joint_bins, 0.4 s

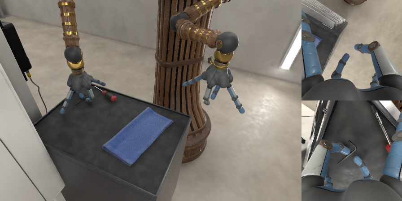R joints 106 110 -147 110 95 -31 -44, 185 -747 883, 0 0 -100, 83 56 0, 22, tips 0 -21 163, 146 0 158, 0 21 163, -146 0 158. L joints -89 67 80 97 -67 -102 -63, 540 -190 1021, 0 0 -100, -50 86 0, 30, tips 0 25 179, 144 0 159, 0 -25 179, -145 0 159. Torso joints 425. Camera 1118 -718 1647, -70 27 -66, 35 94 2

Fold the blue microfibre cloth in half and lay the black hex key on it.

129 127 129 127 127 127 128 18 128 132 128 128 128 128 128 124 128 128 128 128 128 128 128 128 128 128 128 39 128 128 128 128 128 128 128 128 128 128 128 128 128
